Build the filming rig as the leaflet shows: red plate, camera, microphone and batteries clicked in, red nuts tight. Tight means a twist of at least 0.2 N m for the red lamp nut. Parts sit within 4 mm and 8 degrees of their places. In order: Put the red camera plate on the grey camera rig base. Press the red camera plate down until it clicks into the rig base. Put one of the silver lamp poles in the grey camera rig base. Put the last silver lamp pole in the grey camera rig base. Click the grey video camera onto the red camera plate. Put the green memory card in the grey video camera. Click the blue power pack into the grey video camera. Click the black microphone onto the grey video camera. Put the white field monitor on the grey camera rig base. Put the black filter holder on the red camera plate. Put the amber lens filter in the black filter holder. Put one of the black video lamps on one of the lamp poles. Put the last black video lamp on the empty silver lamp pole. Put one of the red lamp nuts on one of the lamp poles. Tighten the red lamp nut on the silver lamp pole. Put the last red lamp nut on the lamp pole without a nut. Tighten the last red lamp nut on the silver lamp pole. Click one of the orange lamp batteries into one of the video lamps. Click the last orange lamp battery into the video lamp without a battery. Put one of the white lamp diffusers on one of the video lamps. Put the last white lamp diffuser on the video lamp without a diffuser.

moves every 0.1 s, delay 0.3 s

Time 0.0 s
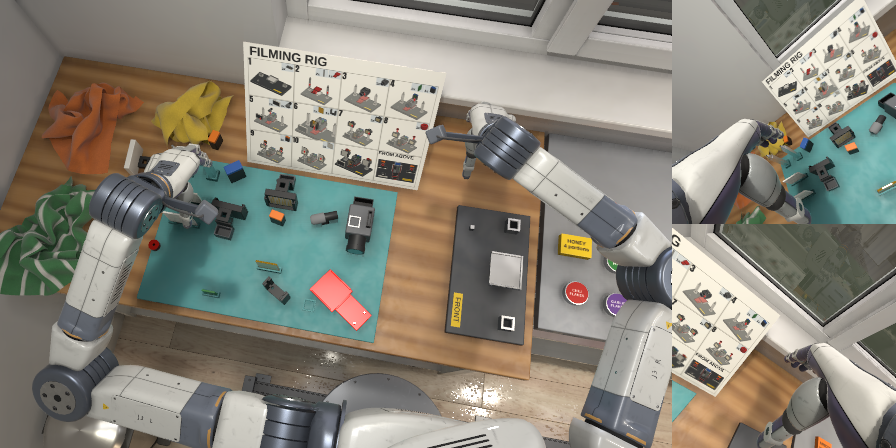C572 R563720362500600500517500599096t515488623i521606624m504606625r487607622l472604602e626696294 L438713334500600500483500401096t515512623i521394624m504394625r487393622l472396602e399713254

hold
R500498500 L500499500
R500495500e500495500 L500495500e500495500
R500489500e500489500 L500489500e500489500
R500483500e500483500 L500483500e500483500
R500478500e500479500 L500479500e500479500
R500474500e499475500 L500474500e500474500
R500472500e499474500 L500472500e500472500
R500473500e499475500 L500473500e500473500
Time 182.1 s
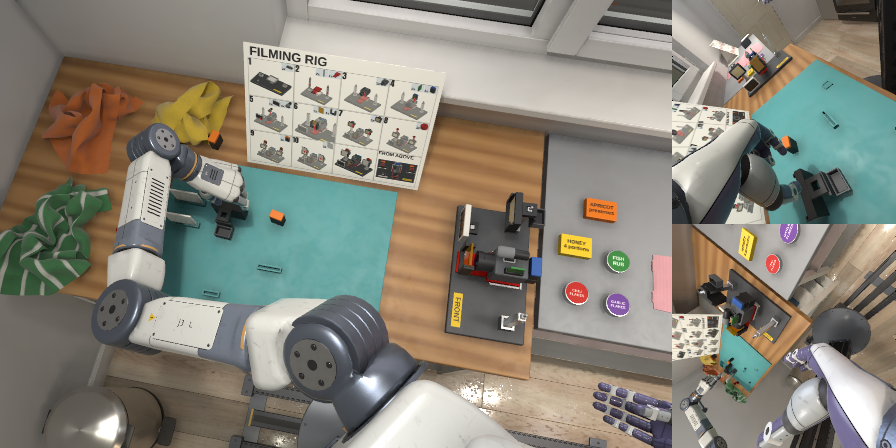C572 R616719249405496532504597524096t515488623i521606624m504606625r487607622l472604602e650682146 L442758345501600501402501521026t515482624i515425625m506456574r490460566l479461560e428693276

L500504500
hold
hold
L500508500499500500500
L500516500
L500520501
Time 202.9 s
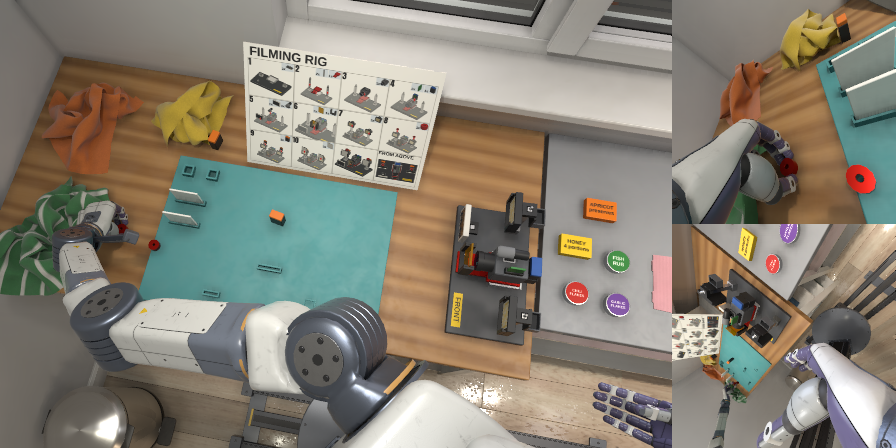C572 R616719249405496532504597524096t515488623i521606624m504606625r487607622l472604602e650682146 L375784339500600500518501402018t515471624i524438625m506439625r490460564l479461558e424686272

L500496500r500500497l501499498
L501490500r500500497l500500498
L504474500t502487497i498507498l500500498
L510461500r500499497l500500498
L524455502t502486496i499508498m500507497l500499498
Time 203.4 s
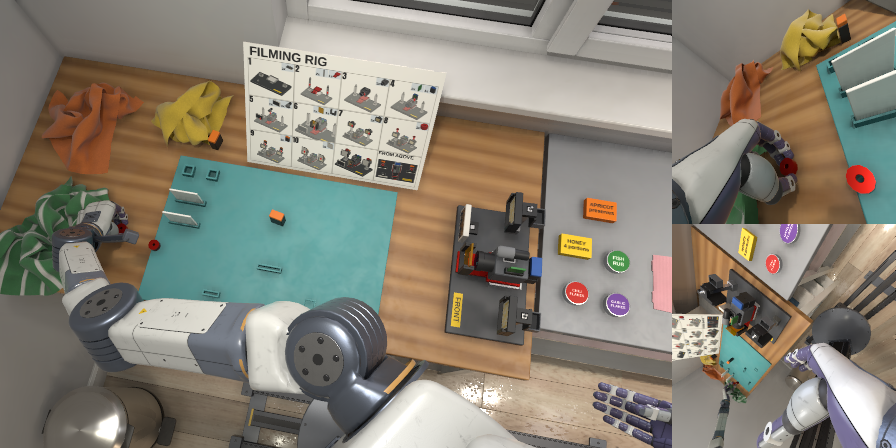C572 R616719249405496532504597524096t515488623i521606624m504606625r487607622l472604602e650682146 L375782339500600500518500402017t515471624i524438625m506439625r490460560l479460554e423684271

L538459503t502485495i499509497
L551471504500499499500t502484495m500508497r499499499l500499499
L558480504l500499499
L561488504500499499500r499498499
L560491503500499499500
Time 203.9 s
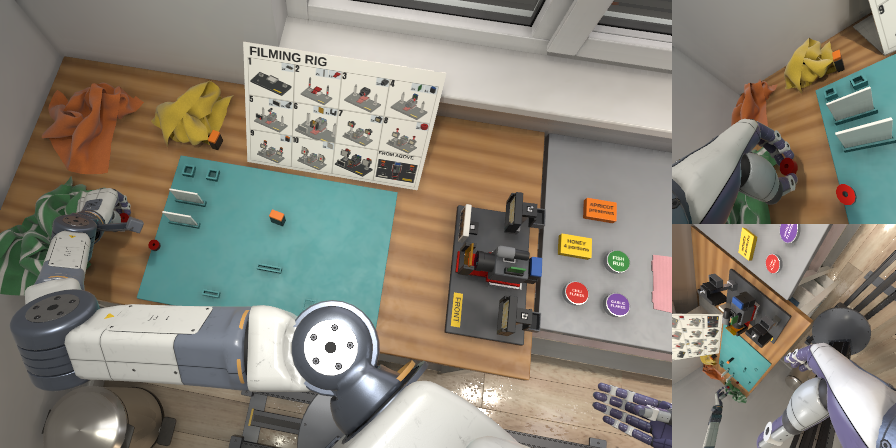C572 R616719249405496532504597524096t515488623i521606624m504606625r487607622l472604602e650682146 L388764340499600500518501402017t515471624i524438625m506439625r490459557l479459551e417658265

L559492503500499499500e504471524
L559492503500499499500e506473529
L561492504500499500500e507478530
L561492504e508484530
L561492504499499500500e508488529
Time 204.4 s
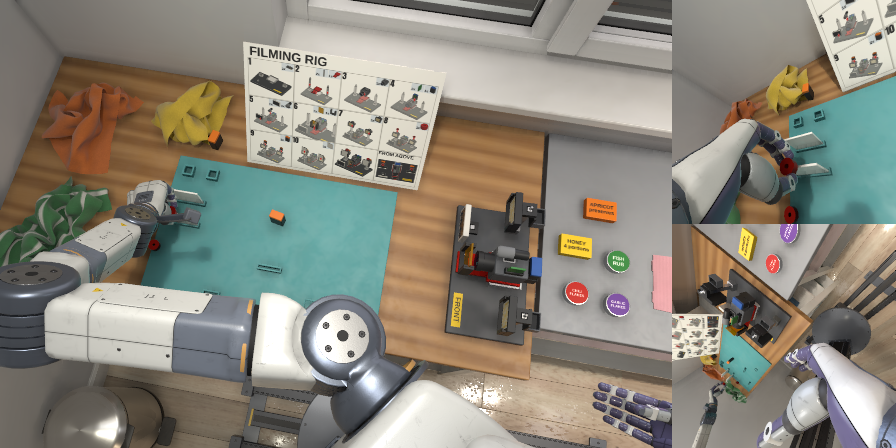C572 R616719249405496532504597524096t515488623i521606624m504606625r487607622l472604602e650682146 L414760342500600501520501402017t515471624i524439625m506439625r490458556l478459551e417645270

L561492503500499499500e509492530
L560491503500499499500e509497528
L560491503500499499500
L560491503
L559492503500499500500
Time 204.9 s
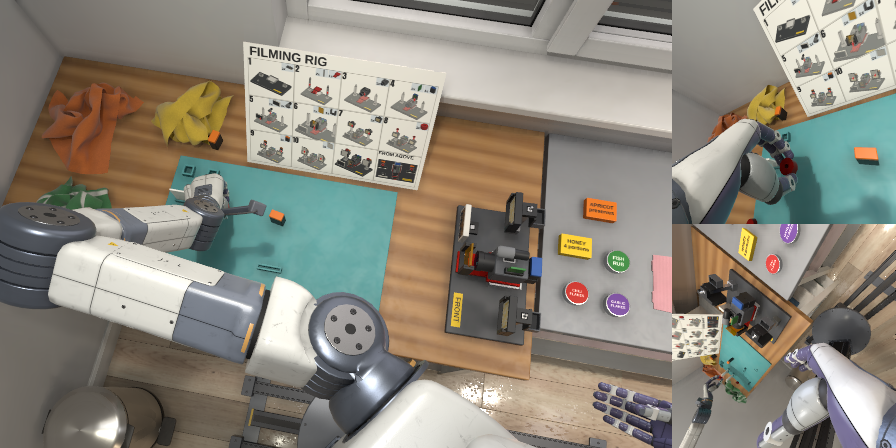C572 R616719249405496532504597524096t515488623i521606624m504606625r487607622l472604602e650682146 L446755344500600501523501403017t515471624i524438625m506439625r490458556l478459551e422637288

L560492502500499500500
L560491502
L561491501500499500500
L560492500500499500500
L561492500
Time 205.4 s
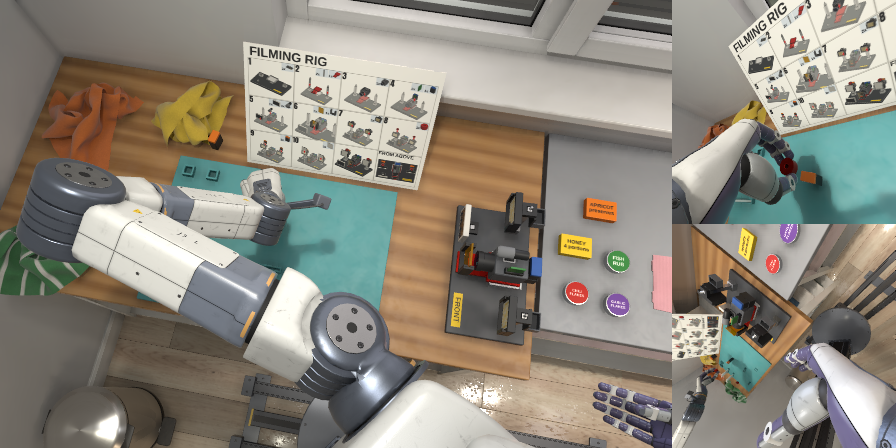C572 R616719249405496532504597524096t515488623i521606624m504606625r487607622l472604602e650682146 L471751345500600501524500403017t515471624i524438625m506439625r490458556l478459551e425640299

L560492501500499500500
L561492500500499500500
L560494500500498500500
L561493499
L561492499
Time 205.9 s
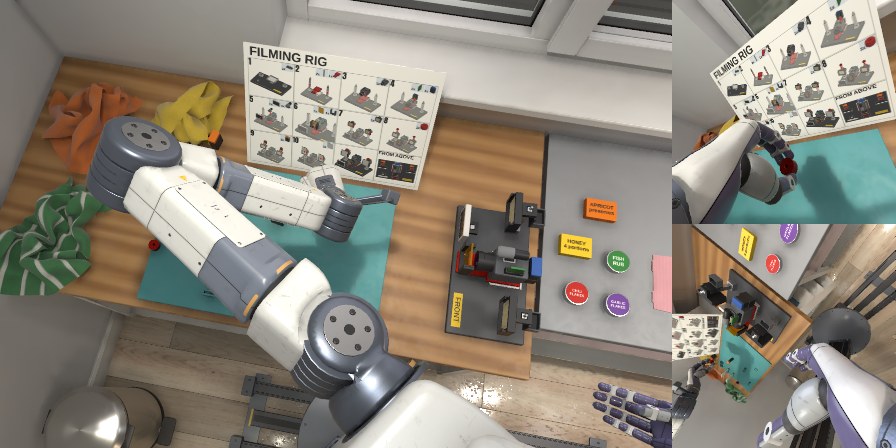C572 R616719249405496532504597524096t515488623i521606624m504606625r487607622l472604602e650682146 L500747346500600501526501403017t515471624i524438625m506439625r490458556l478459551e437651318

L561492498499499500500
L560493498e559512529
L561494497500499500500e562509526
L561493497501499500500
L560494498
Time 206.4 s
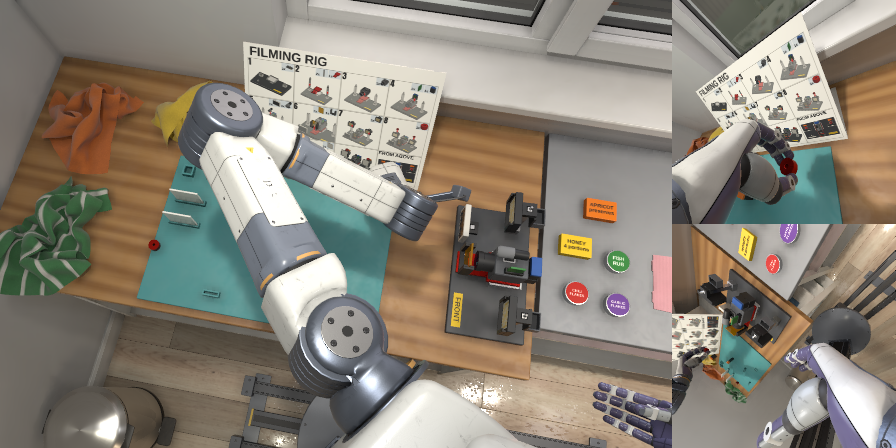C572 R616719249405496532504597524096t515488623i521606624m504606625r487607622l472604602e650682146 L532743345500600500528500404017t515471624i524438625m506439625r490458556l478459551e466662340

L560494499500499500500
L559494498
L560494497500499499500e558504502
L560495496500498499500e558503498
L560495496e558503494
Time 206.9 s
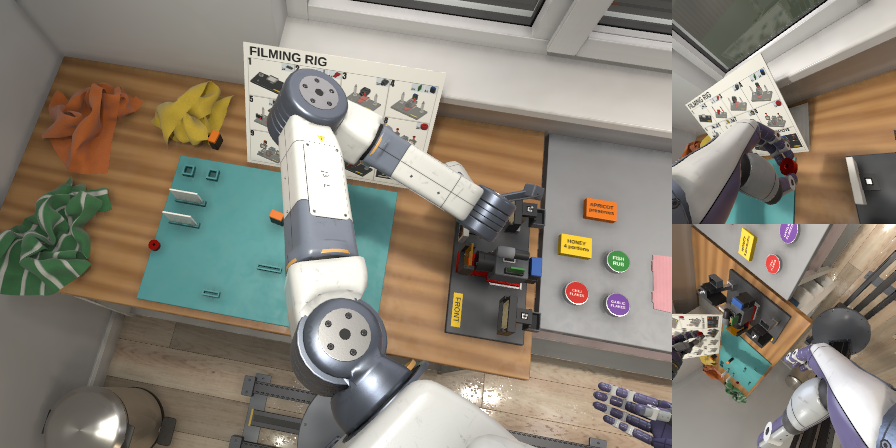C572 R616719249405496532504597524096t515488623i521606624m504606625r487607622l472604602e650682146 L559741345500600500530500405017t515471624i524438625m506439625r490458556l478459551e490665346

L559497495e554504491
L558498496e554506487
L552503497500499500500e546506486
L542507499e538506486
L524511499
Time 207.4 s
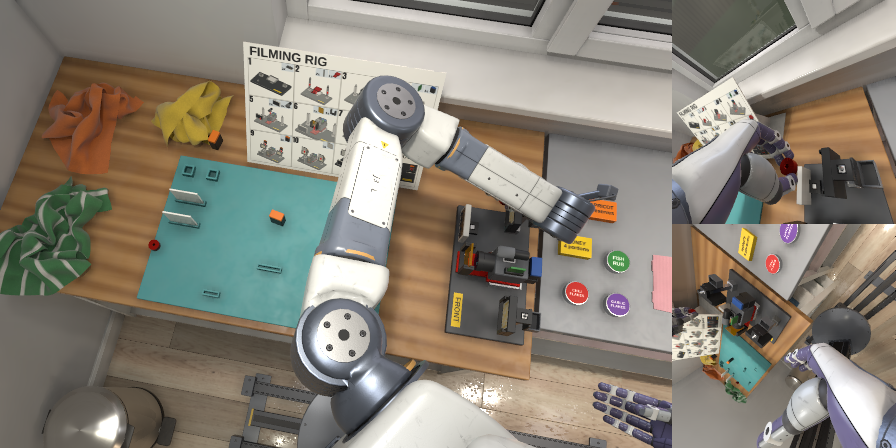C572 R616719249405496532504597524096t515488623i521606624m504606625r487607622l472604602e650682146 L587739343500600500532500405017t515470624i524438625m506439625r490458556l478459551e517667345

L509511500
L500508500
hold
hold
hold
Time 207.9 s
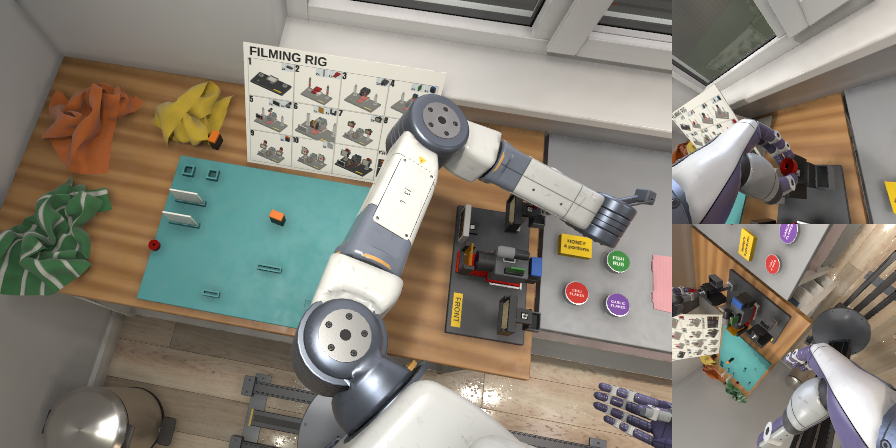C572 R616719249405496532504597524096t515488623i521606624m504606625r487607622l472604602e650682146 L602743343500600500533500405017t515471624i524438625m506439625r490458556l478459551e533671340

hold
L500501499500499499500
L498503498500498498500
L497504498500497497500
L498505499
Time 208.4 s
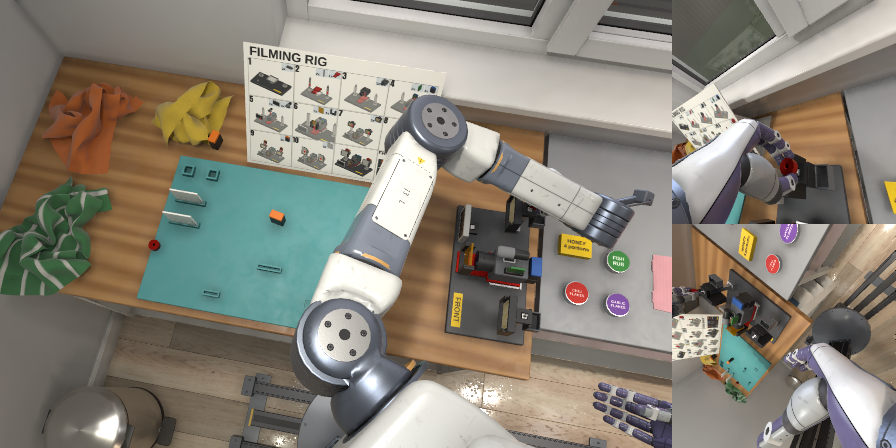C572 R616719249405496532504597524096t515488623i521606624m504606625r487607622l472604602e650682146 L601743343500600500532500405017t515471624i524438625m506439625r490458556l478459551e533671340

L499505500
L500505500
L500505500
L500505500
L500505500
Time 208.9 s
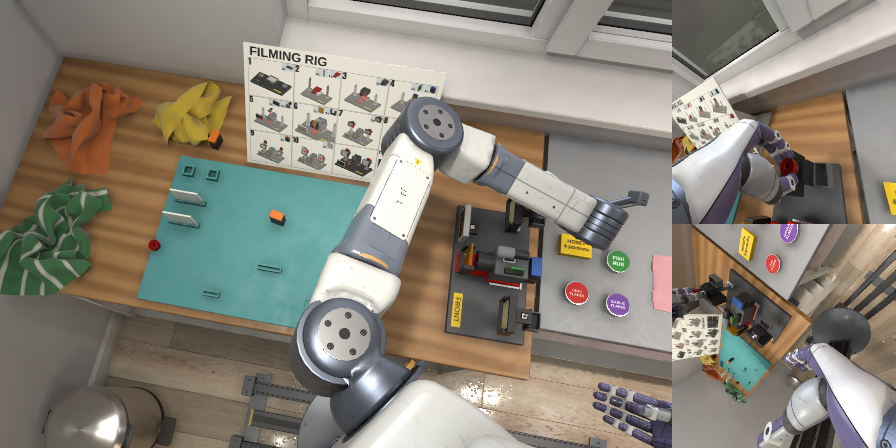C572 R616719249405496532504597524096t515488623i521606624m504606625r487607622l472604602e650682146 L601745342503600500535499406017t515470624i524438625m506439625r490458556l478459551e532672340

L500504500
L500503500
hold
L500500500
hold
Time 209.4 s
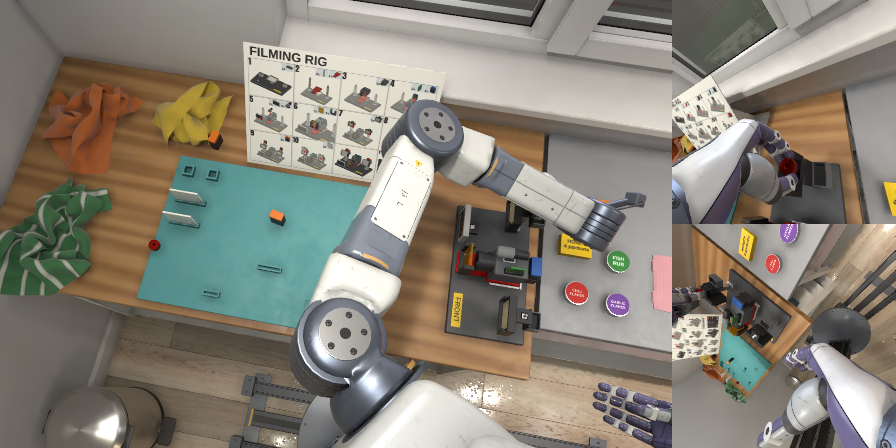C572 R616719249405496532504597524096t515488623i521606624m504606625r487607622l472604602e650682146 L601747342503600501535499406017t515471624i524439625m506439625r490458556l478459551e532674339

hold
hold
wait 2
L500500500500508501500t503482495i498510497
L501499500500517501500t503481494m500508497
L501499500500528500500
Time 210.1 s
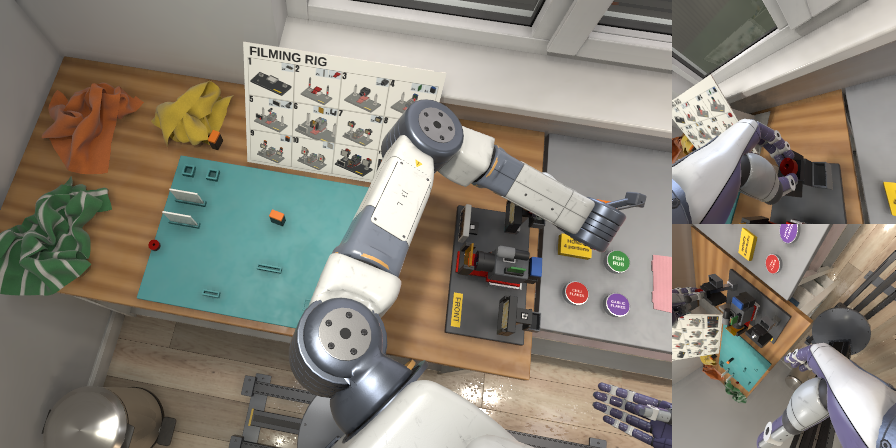C572 R616719249405496532504597524096t515488623i521606624m504606625r487607622l472604602e650682146 L601747342503600500535499406017t515471624i524439625m506439625r490458556l478459551e532674339

L500500500500537500500e474487512
L500500500500546500500
L500500500500553500500e461481514
L500500500500556500500
L500500500500557500500
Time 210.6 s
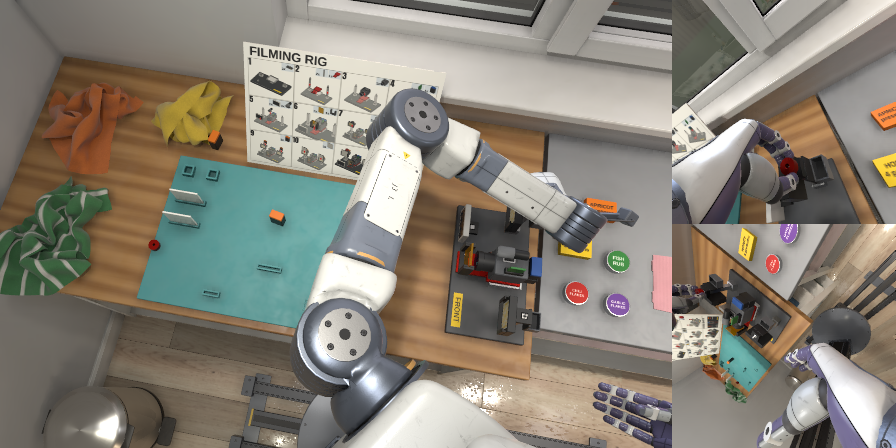C572 R616719249405496532504597524096t515488623i521606624m504606625r487607622l472604602e650682146 L601747342502600499487500401017t517470624i524438625m507440625r490458556l478459551e523669344

L500500500500557500500e467480507
L500500500500555500500
L500500500499543500500t500481494
L501500500499530499500
L501500501499521499500
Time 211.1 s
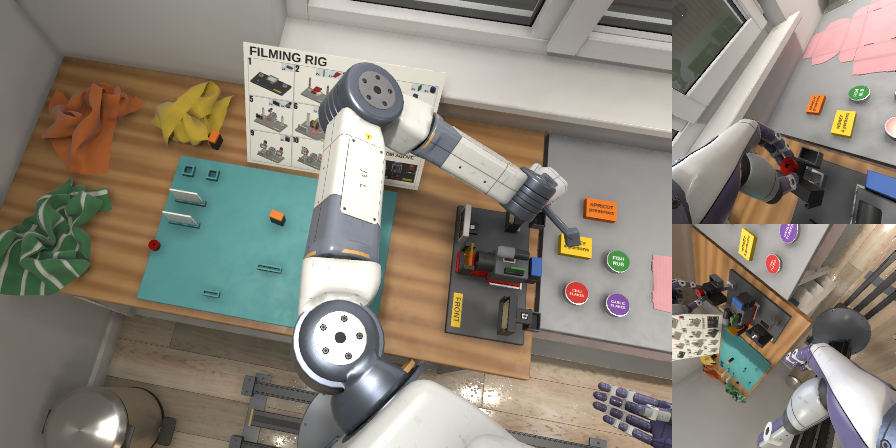C572 R616719249405496532504597524096t515488623i521606624m504606625r487607622l472604602e650682146 L601747342500600499413499451017t517470624i524438625m507440625r490458556l478459551e508660348

Re500500500 L500500500500520500500e513476499
L500500500500520500500
L500499501500519500500e518477497
L501500501500518500500
L501500500500517500500
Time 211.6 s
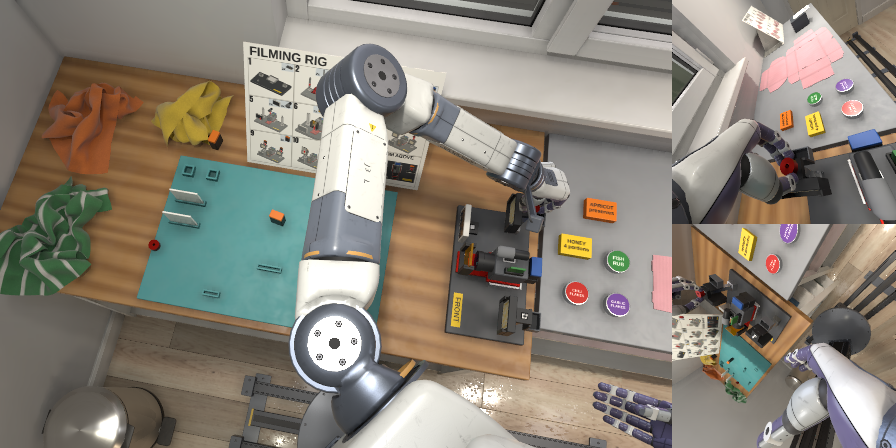C572 R616719249405496532504597524096t515488623i521606624m504606625r487607622l472604602e650682146 L601747342500600499401500488017t516470624i524438625m507439625r490458556l478459551e509653348

Re499500500 L500500499500517500500e483530503
L498500500500518500500
L498500500500518500500e488531500
L500500500500518500500e492528498
L501500499500525500500e498534496
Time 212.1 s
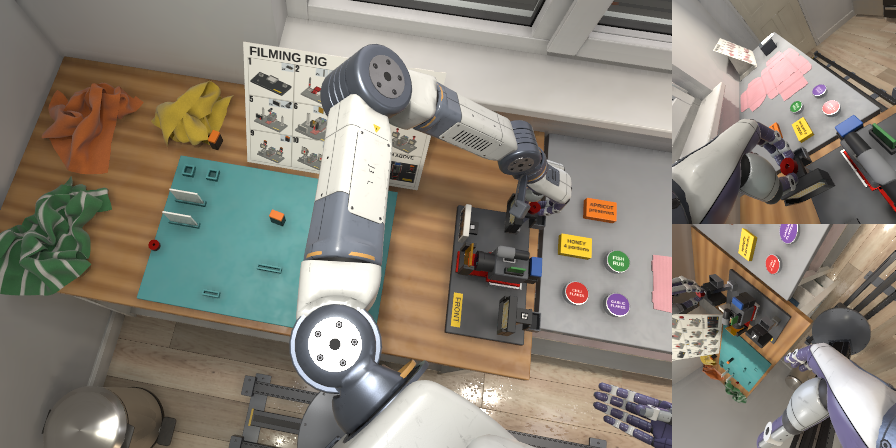C572 R616719249405496532504597524096t515488623i521606624m504606625r487607622l472604602e650683146 L601747342499600499401500517017t516470624i524438625m507439625r490458556l478459551e510653348

L500500500501537500500e508536493
L499500500500548500500
L499500500500555499500
L500500500500557499500
L501500499500557500500e559502484
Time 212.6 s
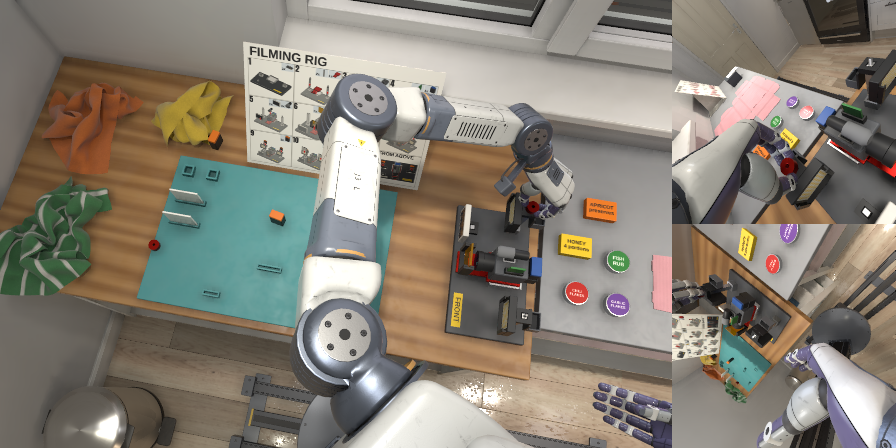C572 R616719249405496532504597524096t515488623i521606624m504606625r487607622l472604602e650683146 L601747342499600500418499557017t516470624i524438625m507439625r490458556l478459551e508668346

L501500499501557500500
L501500500501558500500
L500500501501558500500e559495472
L500499501501558501500
L500499501502558501500
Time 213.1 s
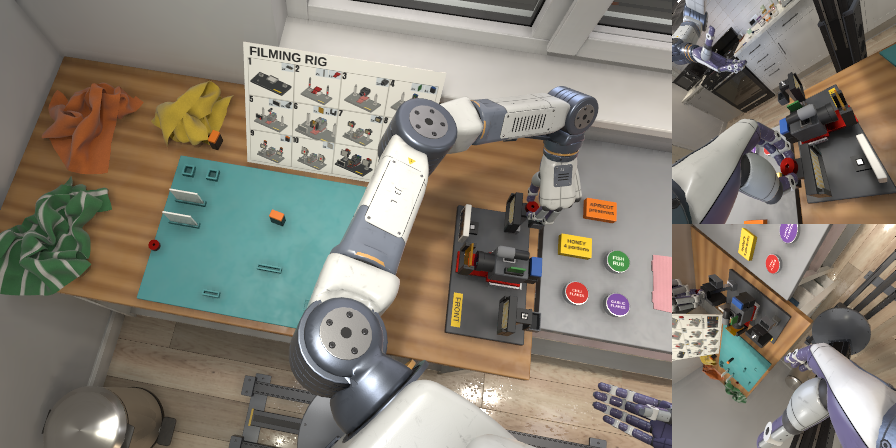C572 R616719249405496532504597524096t515488623i521606624m504606625r487607622l472604602e650683146 L601747342501600499497501600017t516470624i524438625m507439625r490458556l478459551e530674340

L500500501502558501500
L500499502502548501500e519491487
L500499502502528501500
hold
L500500501501502500500
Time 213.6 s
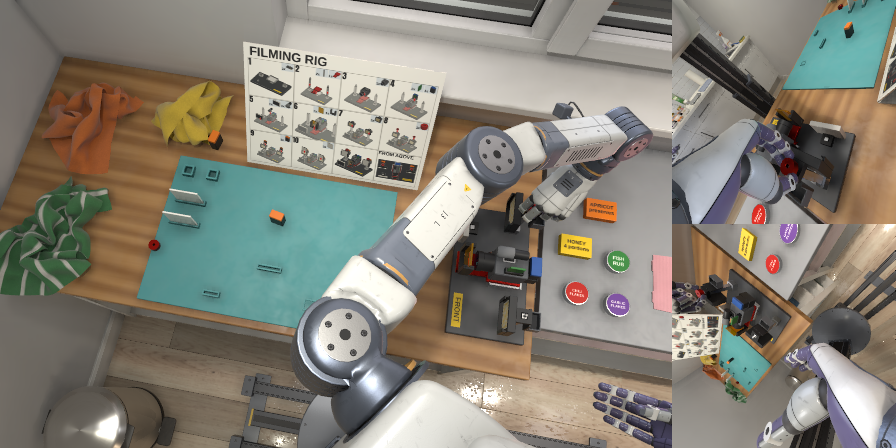C572 R616719249405496532504597524096t515488623i521606624m504606625r487607622l472604602e650683146 L601747342501600499579500561017t516470624i524438625m507439625r490458556l478459551e552672328

hold
hold
L499499501500499500500t500485495i498509497m499507497
L498498501500497500500t500494499i499503499m500503499
L498498501500492500500t500501500i500499500m500499500
L499499500500485500500t500503500i500497500m501497500
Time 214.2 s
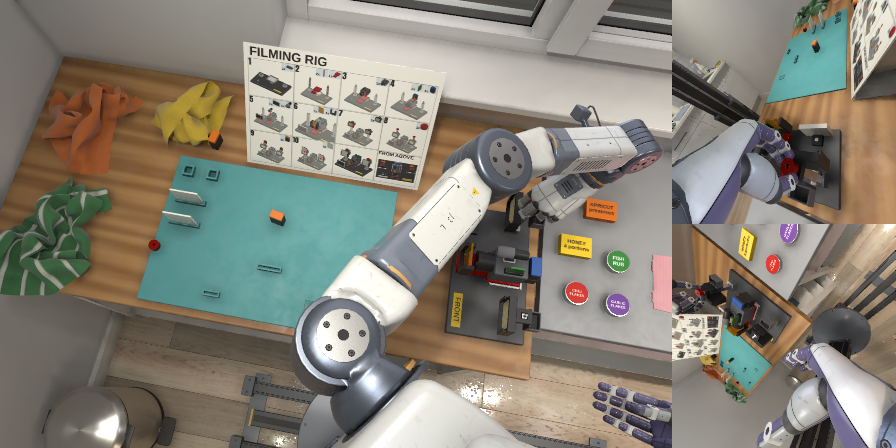C572 R616719249405496532504597524096t515488623i521606624m504606625r487607622l472604602e650682146 L601747342500600500588500547017t516470624i524438625m507439625r490458556l478459551e554671327

L500499500500470500500t500504500i500495500m500495500
L500500500500454500500t500509500i500490500m500488500r500502503l501502502
L500501501500444500500t500506500i500492500m500491500r500502506l500502505e468503521
L499501501500442500500t500503500r500502506
L499500501500441500500r500500503
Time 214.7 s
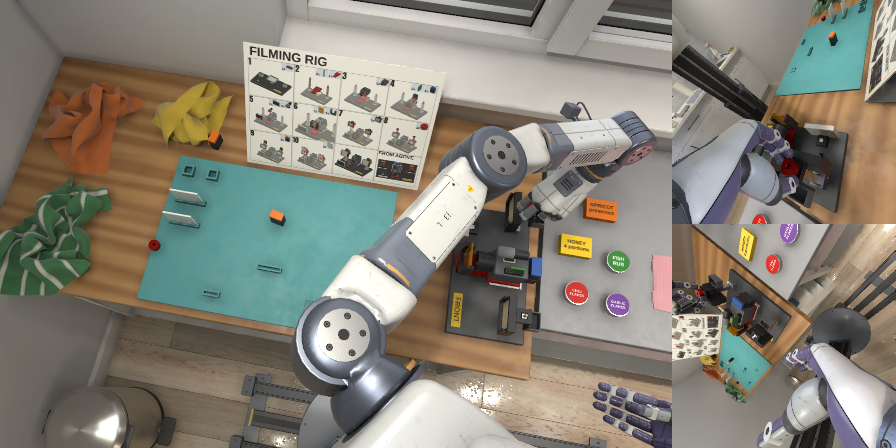C572 R616719249405496532504597524096t515488623i521606624m504606625r487607622l472604602e650682146 L601746342500600500576500565023t515474624i524435625m507436626r490458556l478459551e553672328

L500500500500441499500r500500502l501500502e440500528
L500499499500441499500r500500502
L500499499500441499500i500501500l501500502
L500500499500441499500r500500502e442490516
L500500500500443499500r500500502l500500502
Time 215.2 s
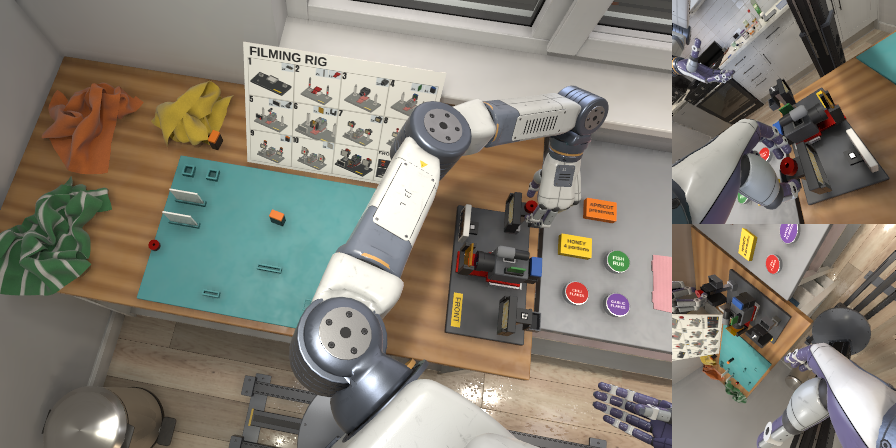C572 R616719249405496532504597524096t515488623i521606624m504606625r487607622l472604602e650682146 L601747343499600501483499598037t515479624i524427625m507427626r490460563l478461556e526672342

L500499499500450498500r500500502
L500499499500460498500e478478506
L500500499500466499500
L500500500500469500500
L500500499500473500500e506471502
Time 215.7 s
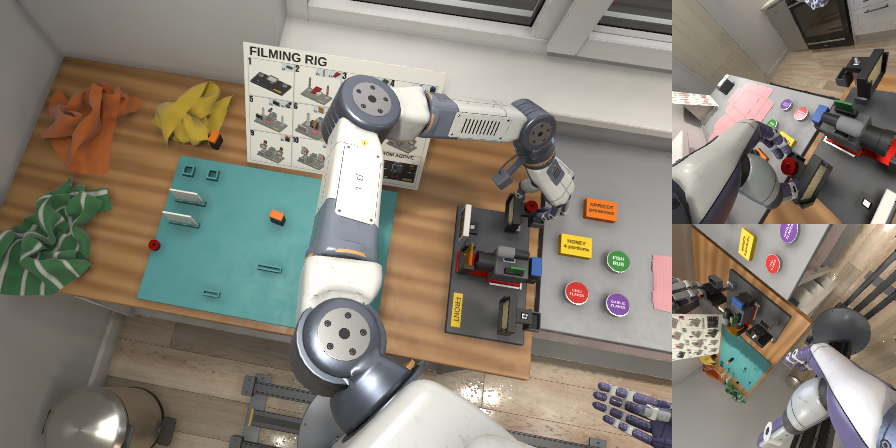C572 R616719249405496532504597524096t515488623i521606624m504606625r487607622l472604602e650683146 L601746342499600500412499547036t515479624i524428625m507427626r490460566l478461559e506666347

L500500498500476499500
L500500498500478500500e507486500
L500501499500478500500
L501500500500475500500
L500501501500467500500
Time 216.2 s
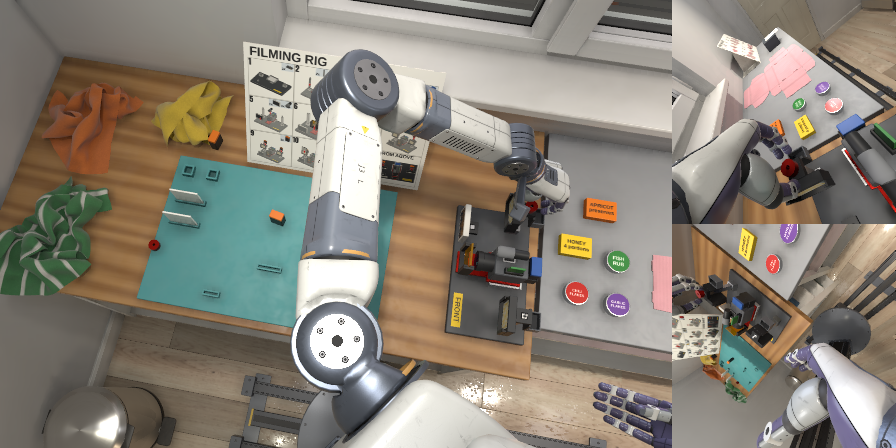C572 R616718249405496532504597524096t515488623i521606624m504606625r487607622l472604602e650682146 L601746342500600500400500506036t515479624i524428625m507427626r490460566l478461559e507655348

L500500501500458500500e499525498
L501499501501451500500
L502499500501446499500
L502499500501442500500e536520492
L501500500500441500500
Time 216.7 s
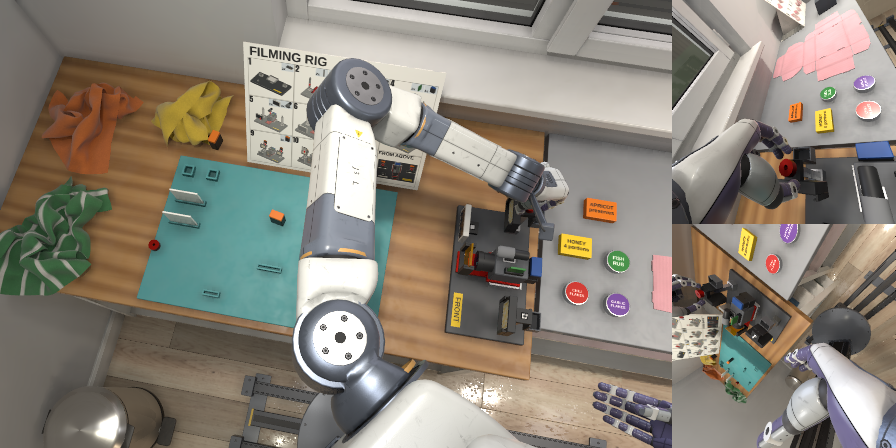C572 R616719249405496532504597524096t515488623i521606624m504606625r487607622l472604602e650682146 L600747342499600499409499459036t515479624i524428625m507427626r490460566l478461559e505662347

L501500500500441501500e546516487
L499501499500441501500
L500500499500441501500e545518481
L499500499500442501500
L500500499500454501500
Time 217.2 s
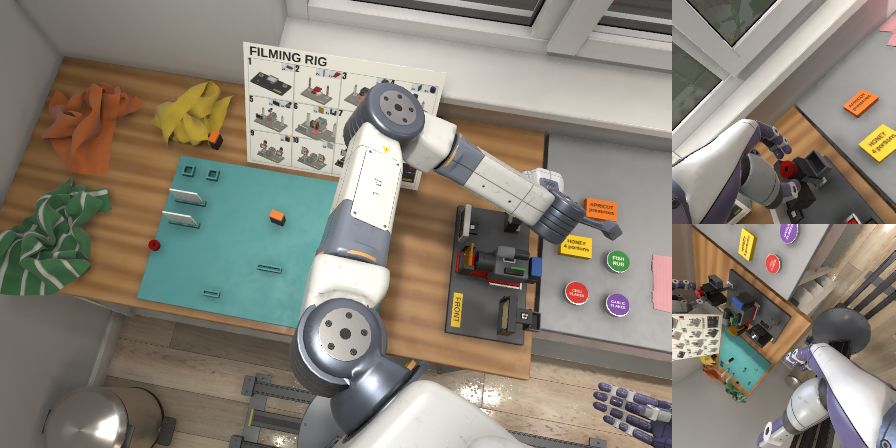C572 R616719249405496532504597524096t515488623i521606624m504606625r487607622l472604602e650683146 L601746342501600499479500402036t515479624i524428625m507427626r490460566l478461559e520672344

L499501498500476502500
hold
L499501500500499501500
hold
hold
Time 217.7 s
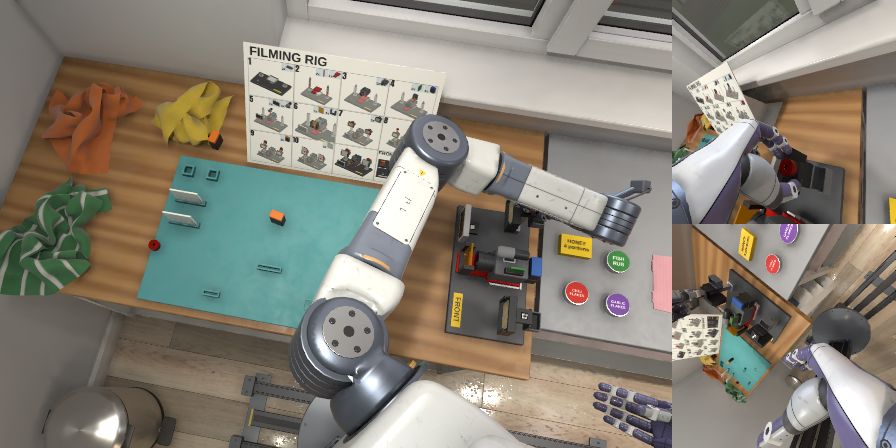C572 R616719249405496532504597524096t515488623i521606624m504606625r487607622l472604602e650683146 L601746342500600500555500416036t515479624i524428625m507427626r490460566l478461559e536679336

L502500499500501500500t500495500i500505500m499506500
hold
L501500500500502500500t500495500i500506500m500506500
L500501500500503500500t500496500i500506500m500506500
L500501500500506500500t500496500i500506500m500506500
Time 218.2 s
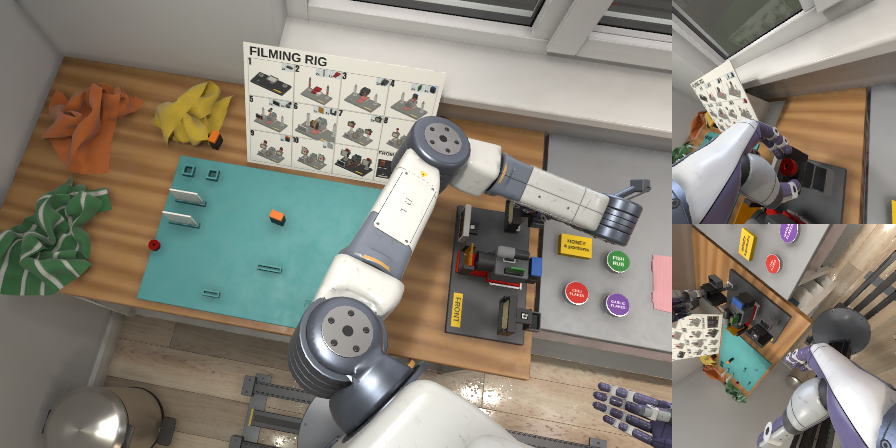C572 R616719249405496532504597524096t515488623i521606624m504606625r487607622l472604602e650683146 L601746342500600500555500417034t515478624i524429626m507428626r490460566l478461559e536679336

L500500500500510500500t500496500i500506500m500506500
L500500500499520500500t500501500m500506500e487490509
L500500500499530500500t500493498i499504499m500503498r500500499
L499500500500544500500t501484495i498506497m500505496r500500497l501500498
L499500500500554500500t501477493i498508497m500507496e461483518
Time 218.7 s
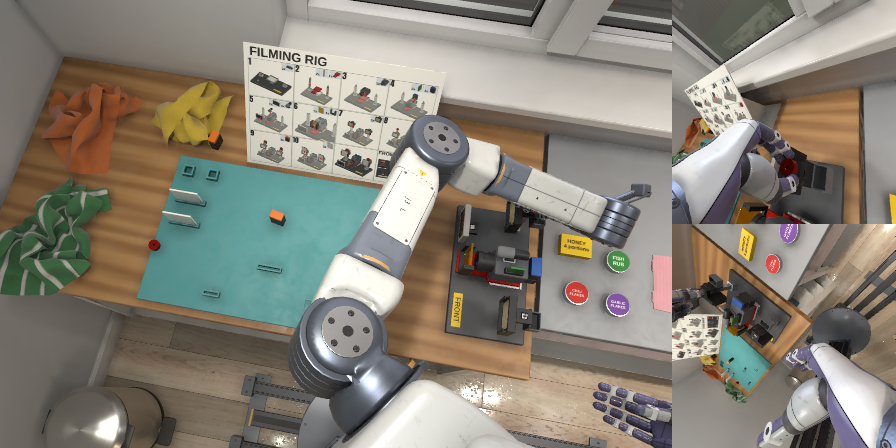C572 R616719249405496532504597524096t515488623i521606624m504606625r487607622l472604602e650683146 L601746342500600500548501412020t515472625i524438626m506438626r490460566l478461559e535679337

L499500500500559500500t501480494i498509497r500500497l501499497
L500499500500560499500i498511497m499509497r500500497e454478516
L500499500499561499500t500482494i498511496m499510496l501500498
L500499500499560500500r500500497l500500498
L500500500499556500500e472479506
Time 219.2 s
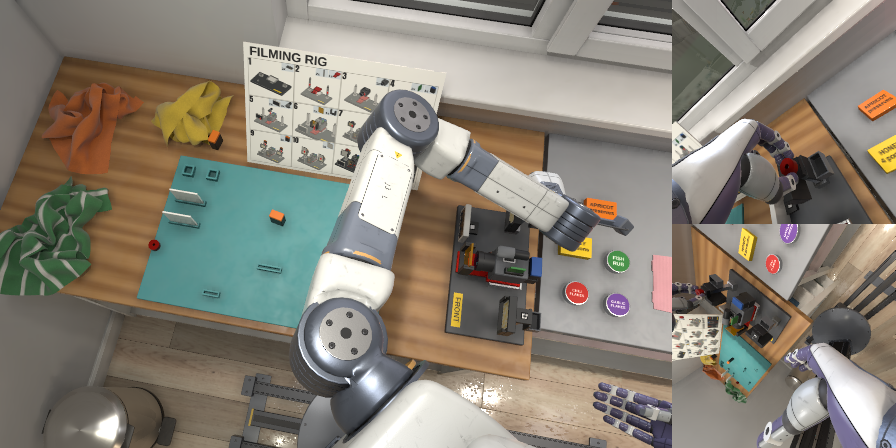C572 R616719249405496532504597524096t515488623i521606624m504606625r487607622l472604602e650682146 L601747342499600500477500403017t516470624i524438626m507438625r490460563l479461557e521672344

L500500500499551499500m500509496r500499497l500500498
L501500500499543499500
L501499501499533499500t501481494r500499498l500499498e506472502
Re501499500 L501499501500525499500
L501499502500521500500e512481500
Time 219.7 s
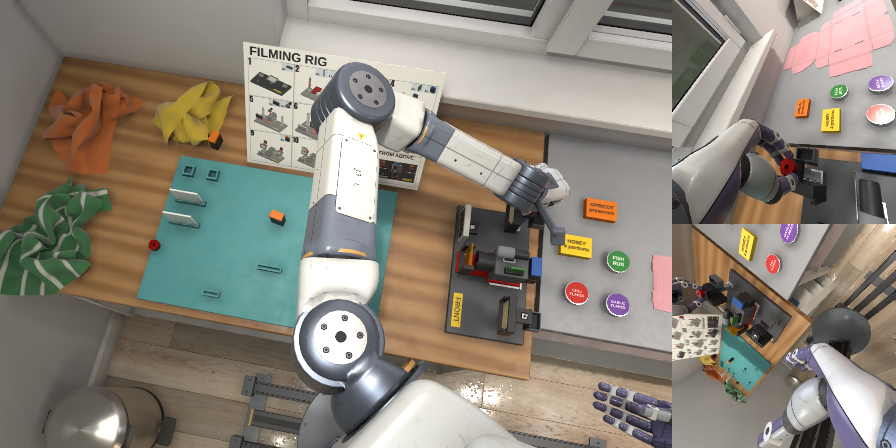C572 R616718249405496532504597524096t515488623i521606624m504606625r487607622l472604602e650682146 L601747342499600500408499461016t515470624i524439625m506439625r490460559l479460554e506662347

L501499501500520500500r500499499l500499499
L501500501500520500500e495515500
L500500500500523500500e489531500
L500500500500529500500t500481494r500499499e489542498
L500499500500534500500e496542495
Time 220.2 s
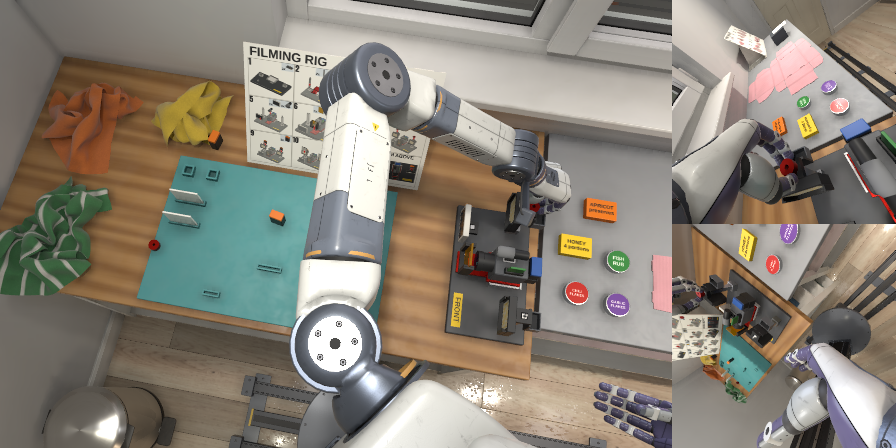C572 R616719249405496532504597524096t515488623i521606624m504606625r487607622l472604602e650682146 L601747342499600500400499508017t515471624i524439625m506439625r490458557l478459551e509654348

L500499500499538499500e505542492
L500500500499546499500
L500500500500554500500
L500500500500560500500
L501500499500562500500
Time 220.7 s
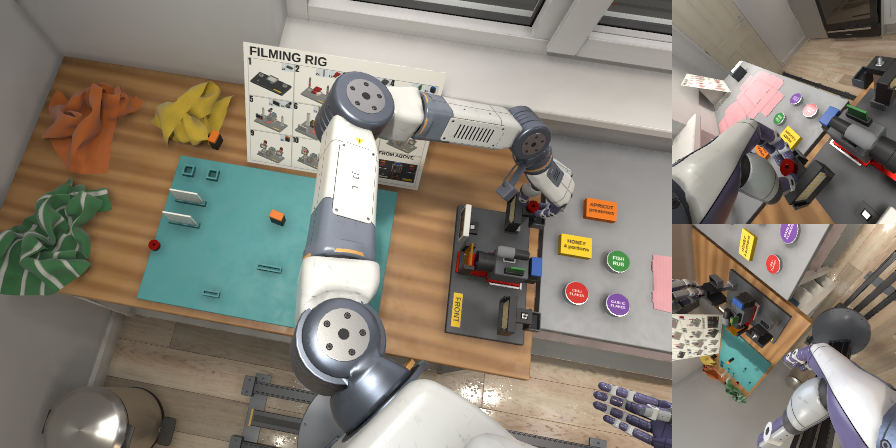C572 R616718249405496532504597524096t515488623i521606624m504606625r487607622l472604602e650682146 L601747342499600500414499551017t515471624i524439625m506439625r490457556l478458551e507669346

L501500499500562500500
L501500500501562501500e566493472
L500499501502562501500
L500499501502563501500
L500499501501562501500e541491474
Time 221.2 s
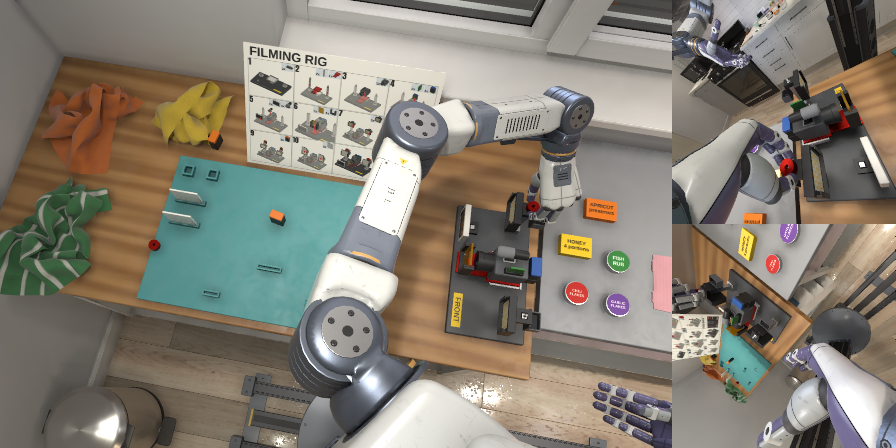C572 R616719249405496532504597524096t515488623i521606624m504606625r487607622l472604602e650682146 L601747342501600499491501600016t515471624i524439625m506439625r490457556l478458551e531676339

L501499501501558501500
L501499502502539501500
L500499501502519501500
L500499502
hold
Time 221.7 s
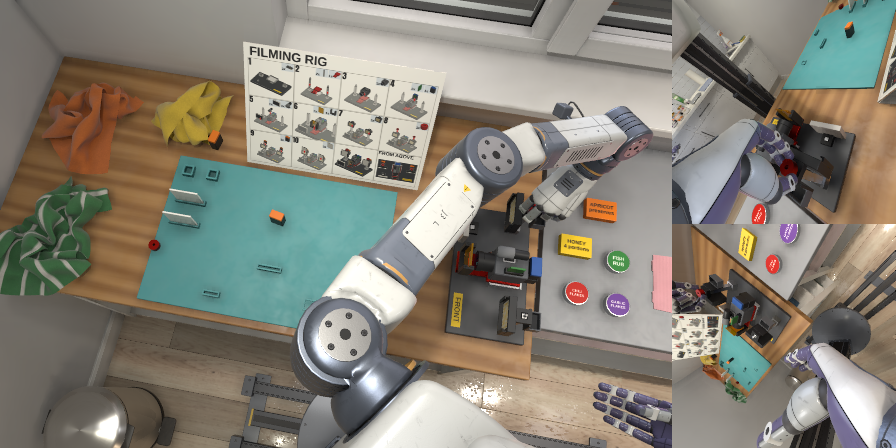C572 R616719249405496532504597524096t515488623i521606624m504606625r487607622l472604602e650682146 L601747342500600498584501555016t515471624i524439625m506439625r490457556l478458551e554672327

hold
L499499501500499500500t501484496i499507498m500507498
L498499500500497500500t500494498i500503499m500503499
L498499501500492500500t500501500i500499500m500499500
L499499500501485500500t500503500i500497500m500497500
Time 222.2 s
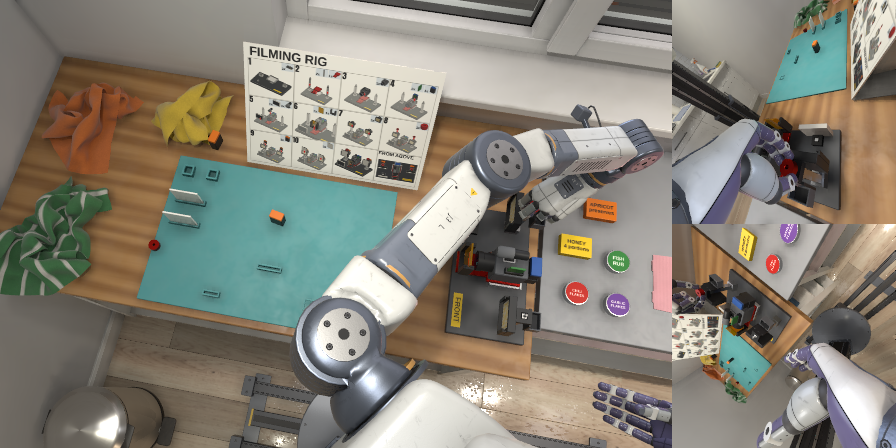C572 R616719249405496532504597524096t515488623i521606624m504606625r487607622l472604602e650682146 L601747342500600500588500548016t515470624i524439625m506439625r490457556l478458551e555672327

L499499501501469500500t500504500i499495500m500495500
L500500500500454499500t501508500i500490500m500489499r500502503l500500502e480504515
L499501501500444499500t501506500i500492500m500492499r500502506l500501503
L500500500500441500500t500503500m500495500r500502506l501502506
L499500501500441500500r500500503l500501504e447503528
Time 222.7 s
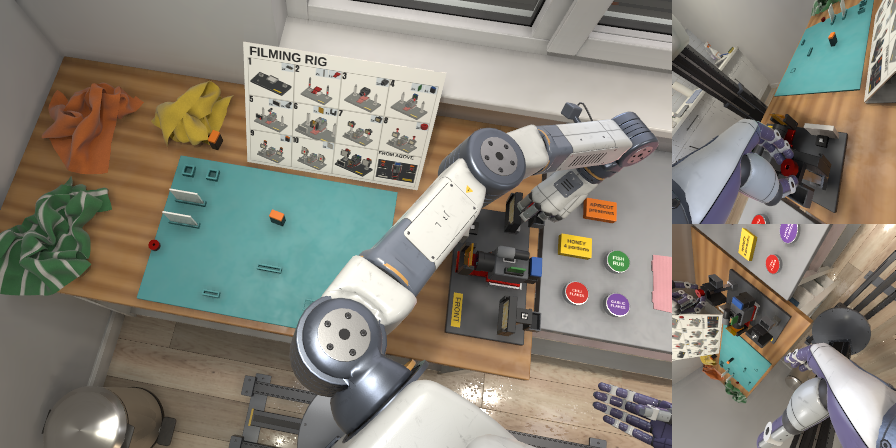C572 R616719249405496532504597524096t515488623i521606624m504606625r487607622l472604602e650682146 L601746342500600500576500565023t514474624i524436625m506435626r490457556l478458551e552673328

L500499500500441499500r500500502l500500503
L499500500500442499500r500500502l500500502e438498524
L500500499499441499500
L500500500500441499500r500500502
L499500499500442498500r500500502l501500501e446490511
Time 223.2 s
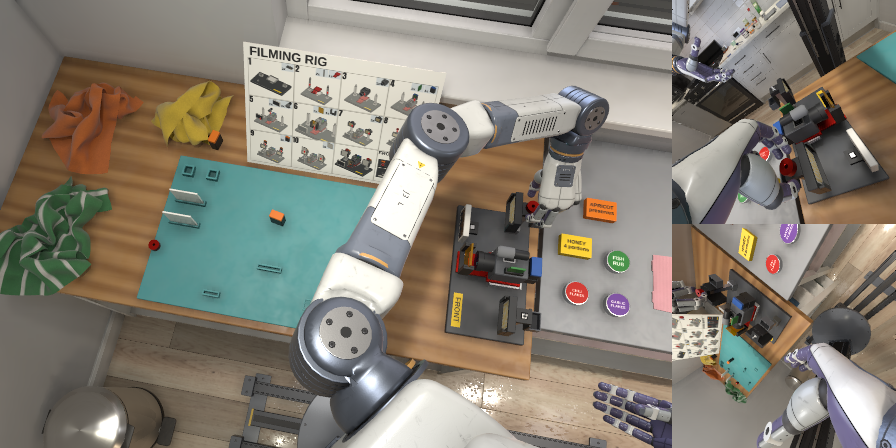C572 R616719249405496532504597524096t515488623i521606624m504606625r487607622l472604602e650682146 L601746343499600501492499600036t515479624i524428625m506427625r490459562l478460557e532674339

L499499499500451498500e462480509
L500499498500459498500l500501501e480469508
L501500498500465499500l500501501e497459507
L500500499500469499500
L500500500500474500500e512461502
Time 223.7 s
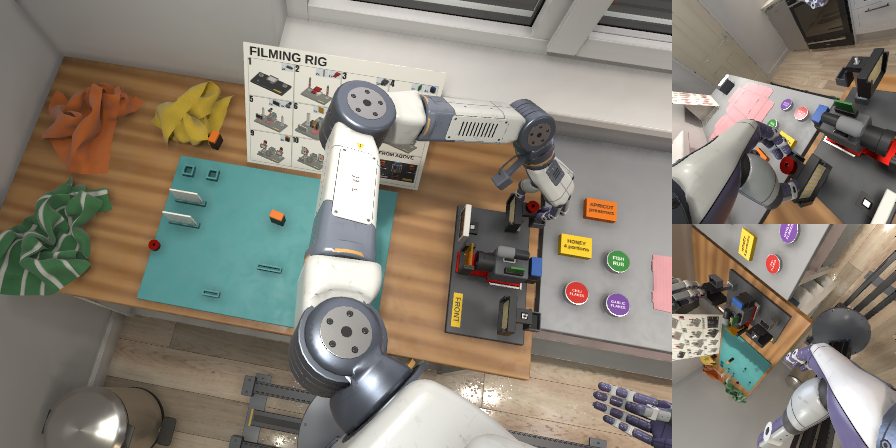C572 R616719249405496532504597524096t515488623i521606624m504606625r487607622l472604602e650682146 L600746343499600500415499552036t515479624i524428625m506427625r490460565l479460559e507670346

L500500500500478500500
Re499499500 L499500500500480500500e511479499
L499501499499481500500
L500500499499481500500
L500501500500474500500
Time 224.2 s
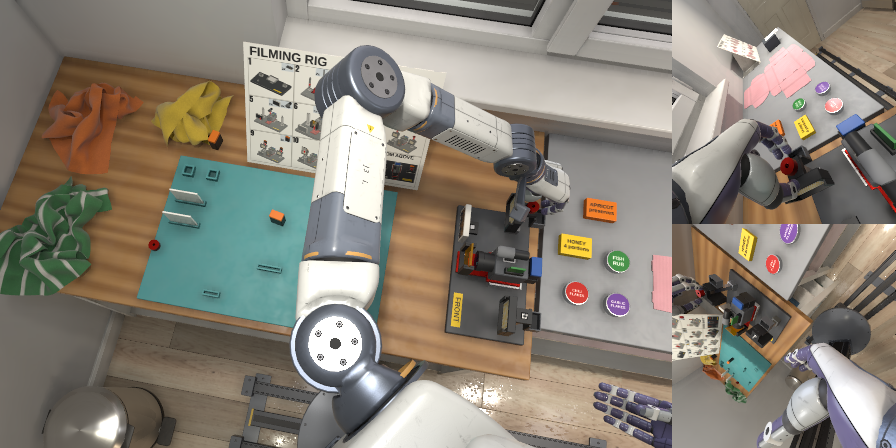C572 R616718249405496532504597524096t515488623i521606624m504606625r487607622l472604602e650682146 L601746342500600501400499507036t515479624i524428625m506427625r490460566l479461560e509652348

L500500501501464500500e493529499
L501500501501454500500
L502499501501447499500e517523496
L502500500500443499500
L502500500500441500500e540518491
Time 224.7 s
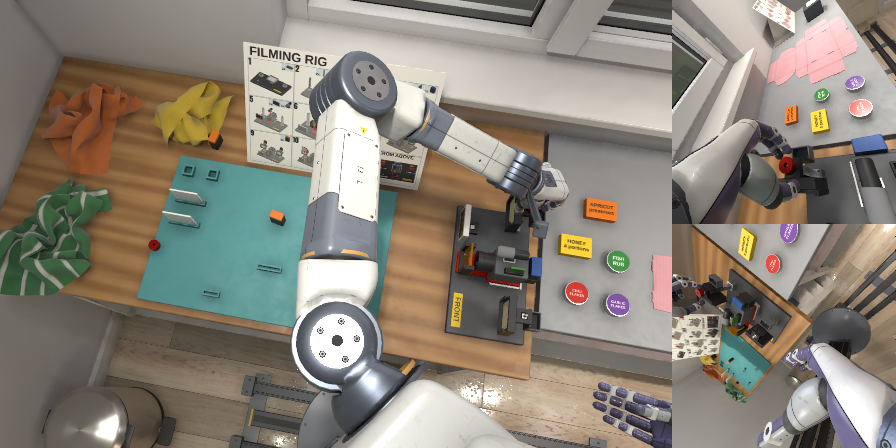C572 R616719249405496532504597524096t515488623i521606624m504606625r487607622l472604602e650683146 L600747342499600500406499467036t515479624i524428625m506427625r490460566l479461560e506658348

L501501500500441501500
L501500500501441501500
L500501499500441501500e545519482
L500500498500441501500
L500500498500446501500
